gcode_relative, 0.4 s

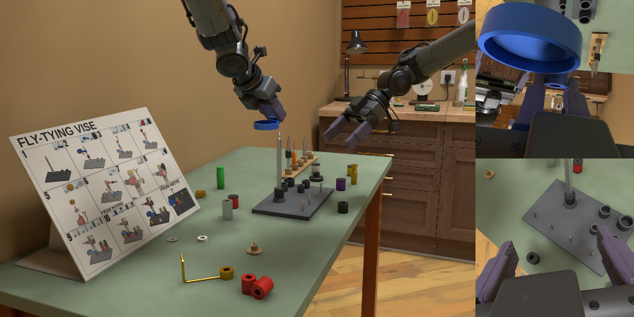R 153 -256 174, 61 46 -64, 60 -80 0, 94. L 304 -167 248, -31 -65 -69, 90 -43 0, 24. Base. Camera 58 954 424, 29 -93 -24, -96 -29 -3

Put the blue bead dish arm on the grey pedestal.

T2 G91 G1 X-3.3 Y-20.6 Z-19.4 A0.1 B0.1 C-2.7 S0.4
